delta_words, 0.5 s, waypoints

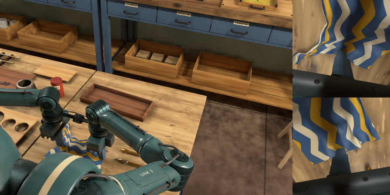R -126 803 653, 0 100 0, 33 0 95, 0. L -286 803 709, 1 100 1, -32 1 -95, 0. Base. Camera 816, 2 63 77, 100 -4 0

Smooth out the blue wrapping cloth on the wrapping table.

R right 1 down 1 near 2 L left 4 down 3 B500500500
